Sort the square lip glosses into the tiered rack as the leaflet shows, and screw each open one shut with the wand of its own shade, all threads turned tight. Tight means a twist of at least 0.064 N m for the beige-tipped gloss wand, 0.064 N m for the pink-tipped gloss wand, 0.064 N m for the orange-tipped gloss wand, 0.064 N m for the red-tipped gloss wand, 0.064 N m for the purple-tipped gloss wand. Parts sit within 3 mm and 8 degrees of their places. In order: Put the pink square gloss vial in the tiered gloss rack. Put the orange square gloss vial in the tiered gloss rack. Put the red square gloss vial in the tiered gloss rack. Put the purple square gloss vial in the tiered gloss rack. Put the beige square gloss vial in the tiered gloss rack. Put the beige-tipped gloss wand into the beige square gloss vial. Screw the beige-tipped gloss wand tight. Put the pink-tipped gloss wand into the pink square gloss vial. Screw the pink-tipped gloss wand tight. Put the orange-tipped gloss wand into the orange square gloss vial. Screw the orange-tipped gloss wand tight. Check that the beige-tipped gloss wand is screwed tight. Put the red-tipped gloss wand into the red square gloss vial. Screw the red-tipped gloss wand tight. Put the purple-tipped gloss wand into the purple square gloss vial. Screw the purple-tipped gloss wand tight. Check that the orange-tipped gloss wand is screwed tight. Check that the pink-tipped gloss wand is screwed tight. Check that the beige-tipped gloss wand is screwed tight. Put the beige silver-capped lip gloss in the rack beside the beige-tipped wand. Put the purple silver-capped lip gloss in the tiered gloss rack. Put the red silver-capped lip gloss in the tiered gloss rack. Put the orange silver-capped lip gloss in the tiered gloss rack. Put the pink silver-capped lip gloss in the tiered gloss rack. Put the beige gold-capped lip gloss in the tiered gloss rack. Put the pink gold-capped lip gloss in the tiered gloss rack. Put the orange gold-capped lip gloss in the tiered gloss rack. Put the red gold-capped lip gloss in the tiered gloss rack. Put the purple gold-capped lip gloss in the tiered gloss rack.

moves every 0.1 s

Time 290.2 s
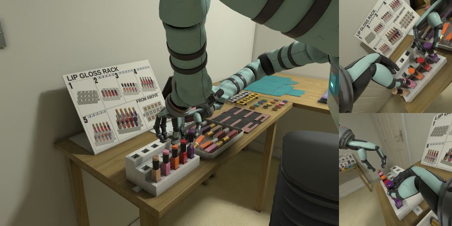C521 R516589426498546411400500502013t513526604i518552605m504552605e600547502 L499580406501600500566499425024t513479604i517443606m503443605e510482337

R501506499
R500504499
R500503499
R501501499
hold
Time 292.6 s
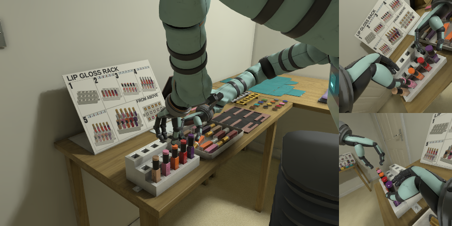C521 R516591427498546411400500502028t513519605i518560606m504559605e601550501 L499580406501600500566499425024t513479604i517443606m503443605e510482337

R501490510
R502487515
R503487518502499501500
R503488520505498501500i500499500e504485508
R504489520510496500500
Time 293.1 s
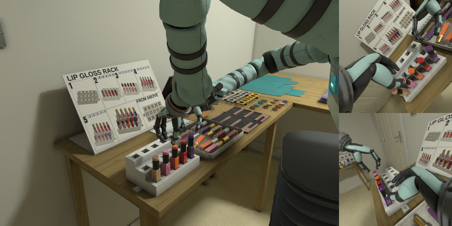C521 R517585437499552414400499500028t513519605i518559606m504560605e605545505 L499580406501600500566499425024t513479604i517443606m503443605e510482337

R505490521514493501500t500501500
R506491521516492501500 L503499501501498500500
R506492521516493501500m500499500 L506499504501495500500
R505492521516493501500 L509498509500491501500e503499519
R506493521516493501500 L513498514500488501500m500499500
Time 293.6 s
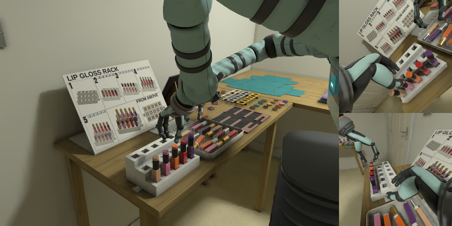C521 R520582450508575434401499486026t513520605i518559606m504559605e605530509 L502580409501600500573500432024t513479604i517443606m503443605e510482341

R506495519516495501500 L516499516500486500500
R506497518517498500500i500499500 L516499517500485500500
R505498516517501500500 L516499517500485500500
R505498515517504501500t500501500 L516498517500485500500e515498536
R505499514518505501500 L517499516500485501500
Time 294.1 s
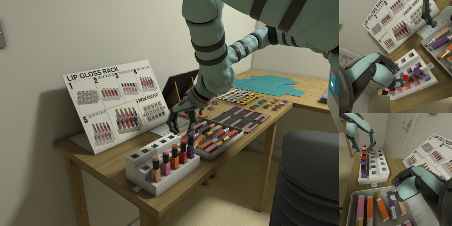C521 R523583461507592461401502487025t513520605i518558606m504559605e606517510 L510581419501600500590499456024t513479604i517443606m503442605e516481358

R506500513518505501500m500499500 L517499516500485501500i500499500
R506501513517505501500 L514500514500488500500
R504500514517505501500 L511500511500491500500
R504500514517505501500 L507500507500494500500
R504501513517505501500i500499500 L504500503
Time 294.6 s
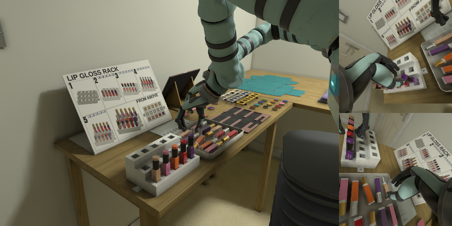C521 R525584471503600492400503498024t513521605i518558606m504558605e607512511 L516581426501600500596499473025t513479604i517442606m503442605e523482371

R504501512518506501500 L502499501501499500500
R504501512517506501500t500501500
R504502513515508500500
R504503513512510499500m500499500
R504504512509513499500e490502497
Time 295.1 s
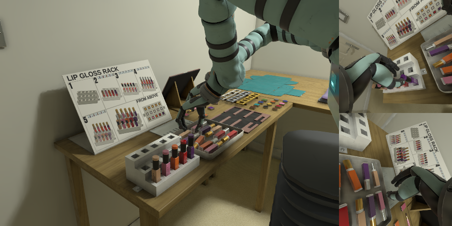C521 R527586480504598519401501515023t513521605i518557606m504557605e605514510 L516581426501600501596500474025t513479604i517442606m503442605e524482372

R504505512506516499500
R503505512505517498500
R503506512505517498500
R503506512505517498500
R504506512505517498500t500501500i500499500
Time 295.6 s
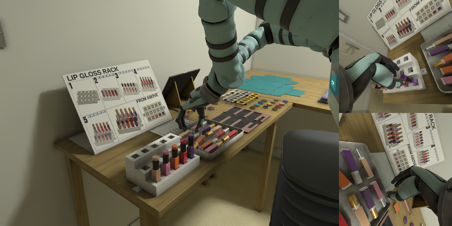C521 R529590488514596525411501546023t513521605i518557606m504557605e599516508 L516581426501600501596500474025t513479604i517442606m503442605e524482372

R503505511505517498500
R502504511504515498500
R502502508503511499500
R502501504502507499500
hold
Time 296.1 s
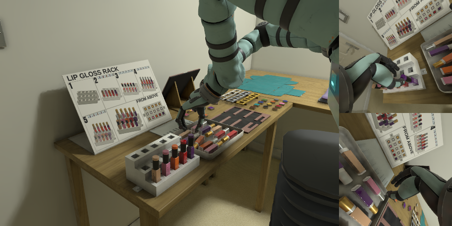C521 R530593493522594526423501564021t513522605i518556606m504557605e594518506 L516581426501600501596500474025t513479604i517442606m503442605e524482372

R501498499501501500500
hold
hold
L501501498
L501503498
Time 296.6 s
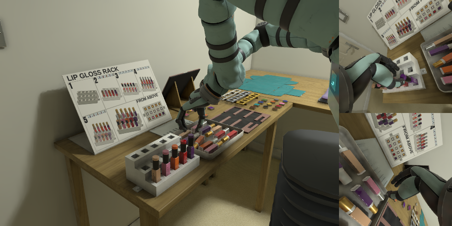C521 R530593493522594526424500565021t513522605i518556606m504557605e594518506 L516582426501600501596500474025t513479604i517442606m503442605e523482372

L500506499
L500510499499500500500
L501512498
L501511498
L500507498
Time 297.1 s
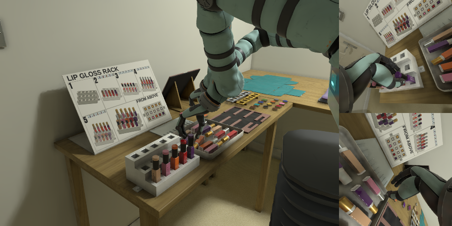C521 R530593493522594526424500565021t513522605i518556606m504557605e594518506 L516588426501600500596499474025t513479604i517442606m503442605e523487374

L500504498500501500500
hold
hold
Lt500498500i500504500m500502500
Lt500495500i500506500m500505500
Li500506500
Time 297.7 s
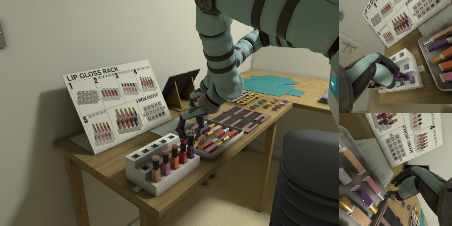C521 R530593493522594526424500564021t513522605i518556606m504557605e594518506 L516589426501600500596499473020t513477604i517445606m503444605e522488374

Lt500496500i500506500m500505500
Lt500496500i500506500m500505500
Lt500501500i500501499m500505500
L501499499500503500500m500505500
L501499499500518500500t500497499i500504499m501500500
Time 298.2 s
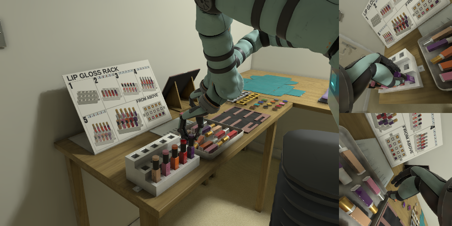C521 R530593493522594526424500565021t513522605i518556606m504557605e594518506 L516589426501600499596499471014t513477605i517449605m503451605e522488374

L501499498500535500500t501490498i500507499m501500499
L501500497501542500500t501486496i500510497m500501498e478504468
L501499497501544499500t501485495i499511496m500504498
L501499498500544499500i499511496
L501499498500544500500t500487496
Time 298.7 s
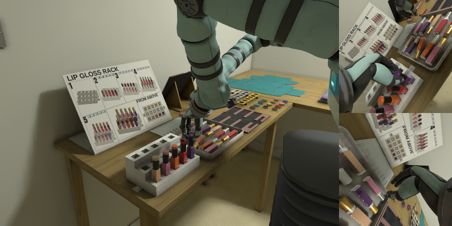C521 R530593493522594526424500564021t513522605i518556606m504557605e594518506 L517589426500600499549499413010t513474604i517450606m503451605e512489359

L501499498501544500500
L500499498501544499500
L500499497500544499500
L500499497500544499500
L499499498500544499500e500512510
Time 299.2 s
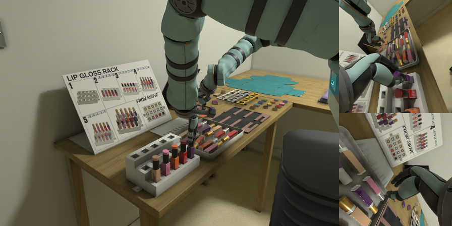C521 R530593493522594526424500565021t513522605i518556606m504557605e594518506 L517589425500600499468499405010t513474604i518451605m503451605e511489357

Re497498500 L499499498500544500500
L499499498499544500500
L500499498499544500500
L501501497500544499500
L499499498500543500500
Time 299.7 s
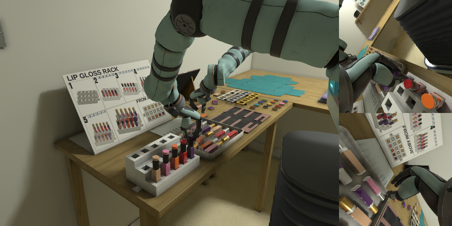C521 R531593493522594526424500564021t513522605i518556606m504557605e594518506 L517590424500600500407500462010t513474604i518451605m503451605e513499366

L499499499499543500500e511525526
L500499500499540500500t501490497i500508497m500503499
L500498499500525500500t500497499i500503499m500501499e508517514
Lt500501500i500499500m500499500
L501499498t500501500i499498500
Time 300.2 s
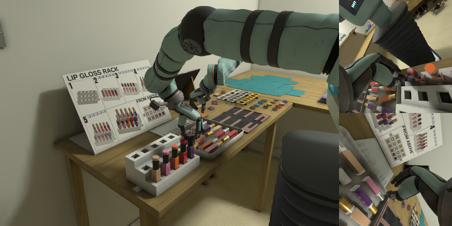C521 R530593493522594526424500565021t513522605i518556606m504557605e594517506 L516589424500600499401500517012t512475604i518450606m503450605e517507374

Lt500502500i500498500m500498500
Lt500502500i500498500m500497500
Lt500505500i500494500m500493500
Lt500503500i500494500
Lt500501500
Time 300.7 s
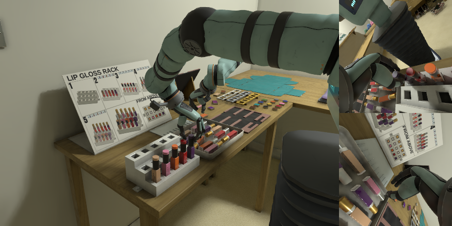C521 R530593493522594526424500565021t513522605i518556606m504557605e594518506 L516590424500600499401500517023t512479604i518444606m503444605e517507375

hold
L501498498500497500500
L501499498500480501500
L502499498500462501500
L502498498500454500500
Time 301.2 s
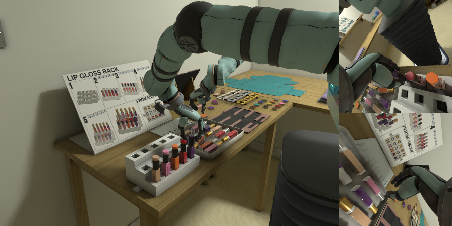C521 R530593493522594526424500564021t513522605i518556606m504557605e594518506 L517590424499600499401499487024t512479604i518442606m503442605e513504368

L501497498501453500500
L502497499501453500500e492481474
L502498500501452500500
L501499500501452500500
L501498500501453500500
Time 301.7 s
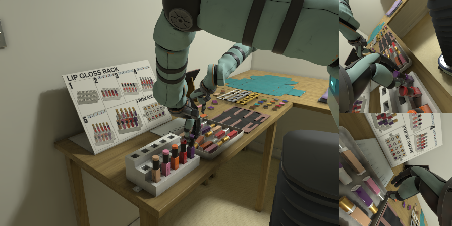C521 R531593493522594526424500565021t513522605i518556606m504557605e594517506 L517590425500600499450499413024t512479604i518442606m503442605e510494356

L501498500500453500500
L501498499500452500500
L501498499500452501500
L500499499500453501500
L500499500500453501500
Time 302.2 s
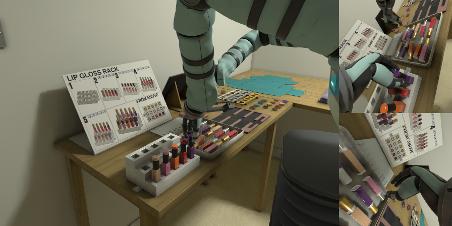C521 R530593493522594526424500565021t513522605i518556606m504557605e594517506 L517590425502600499538499407024t512479604i518442606m503442605e515486361

L500498500500453502500e513501525
L500498499500452502500e509509522
L501499498499455501500
L501500498499467501500
L501499499500479501500
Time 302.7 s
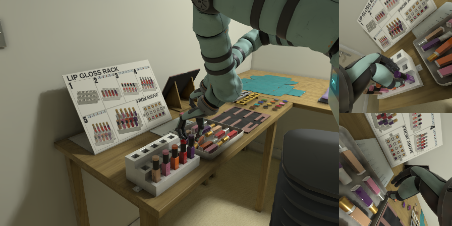C521 R530593493522594526424500564021t513522605i518556606m504557605e593517506 L516590425501600500593499464024t512479604i518442606m503442605e521488373

L501498500500489501500
hold
L500499498500500500500
hold
Lt500497500i500504500m500502500
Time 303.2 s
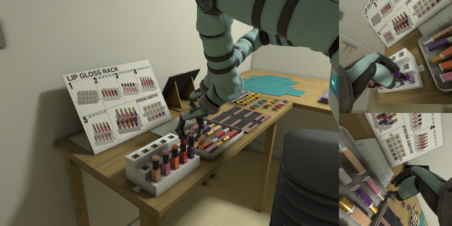C521 R530593493522594526424500564021t513522605i518556606m504557605e593517506 L516590425501600500596499473024t512479604i518442606m503442605e523488375

L501498499t500495500i500506500m500504500
Li500506499m500504500
Lt500496500i500506499m500504500
Lt500501500i500501500m500504500
Lm500504500
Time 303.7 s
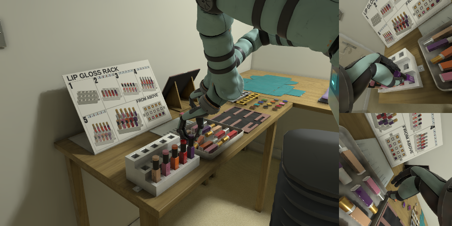C521 R530593493522594526424500565021t513522605i518556606m504557605e594517506 L516590426501600500596499473015t512475605i518448605m503448605e523488375

L501499499500503500500m500505500
L501499499500519500500m500505500
L501499499500535500500m500505500
L500499498500542500500t500496499i500503499m500500499e478504468
L500499497501544499500t501491498i500506498m500500499
